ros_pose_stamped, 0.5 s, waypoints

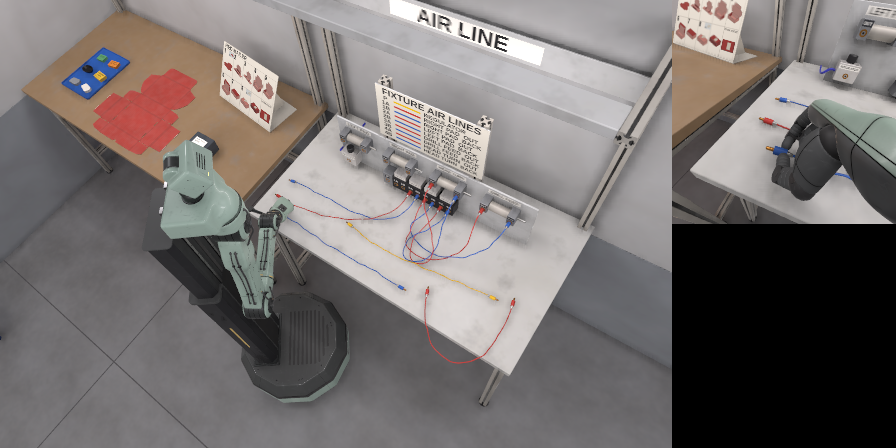R 82 379 21, -35 27 -90, 61 79 0, 1, tips 23 41 128, 24 68 131, 8 54 76, -13 51 68. Base. Camera 609 -826 1925, -12 50 -86, 99 -2 -15
pose: {position: {x: 0.0819, y: 0.3794, z: 0.0211}, orientation: {x: -0.314, y: -0.922, z: -0.072, w: 0.214}}
gripper: {position: 0.0011}
thumb: {thumb_x: 0.0228, thumb_y: 0.0406, thumb_z: 0.1282}
index: {index_x: 0.0245, index_y: 0.0676, index_z: 0.1308}
middle: {middle_x: 0.0084, middle_y: 0.0539, middle_z: 0.0756}
ring: {ring_x: -0.0134, ring_y: 0.0515, ring_z: 0.0677}
base: {forward: 0.0000, left: 0.0000, turn_left: 0.000}

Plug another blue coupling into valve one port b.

pose: {position: {x: 0.0923, y: 0.3831, z: 0.0364}, orientation: {x: -0.311, y: -0.922, z: -0.068, w: 0.223}}
gripper: {position: 0.0000}
thumb: {thumb_x: 0.0236, thumb_y: 0.0450, thumb_z: 0.1265}
index: {index_x: 0.0258, index_y: 0.0630, index_z: 0.1279}
middle: {middle_x: 0.0084, middle_y: 0.0539, middle_z: 0.0755}
ring: {ring_x: -0.0134, ring_y: 0.0514, ring_z: 0.0679}
base: {forward: 0.0000, left: 0.0000, turn_left: -0.001}
